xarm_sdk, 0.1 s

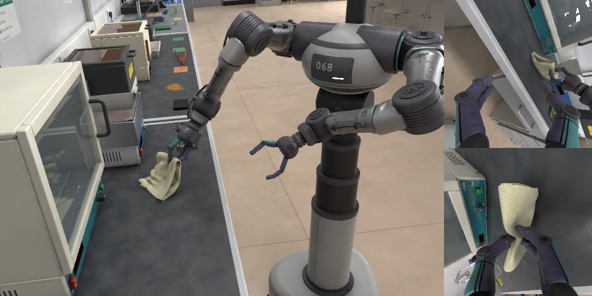R 430 -289 64, 68 -18 -71, -68 19 -71, 0, tips 0 -7 96, 8 2 97, -8 2 97. L 352 -57 87, 64 -58 -50, -8 -70 71, 60, tips 0 36 96, 8 -35 97, -8 -35 97. Camera 1039 396 569, -68 -57 -47, -62 78 -6
right.set_servo_cartesian([430.1, -289.3, 64.5, -134.9, 0.2, -105.1])
right.set_gripper_position(0)
right.move_thumb(0.0, -7.4, 96.0)
right.move_index(7.6, 1.8, 96.9)
right.move_middle(-7.6, 1.8, 96.6)
left.set_servo_cartesian([351.9, -57.2, 87.4, 125.3, -29.8, 28.7])
left.set_gripper_position(612)
left.move_thumb(0.0, 36.0, 96.2)
left.move_index(7.6, -35.1, 96.7)
left.move_middle(-7.6, -35.2, 96.8)

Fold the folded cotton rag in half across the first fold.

right.set_servo_cartesian([408.3, -283.3, 48.3, -129.3, 0.0, -105.1])
right.move_thumb(0.0, 3.7, 90.8)
right.move_index(7.6, -6.9, 91.9)
right.move_middle(-7.6, -6.0, 92.7)
left.set_servo_cartesian([352.1, -57.1, 87.8, 125.3, -29.8, 28.7])
left.set_gripper_position(611)
left.move_thumb(0.0, 36.2, 96.1)
left.move_index(7.6, -35.3, 96.7)
left.move_middle(-7.6, -35.3, 96.7)
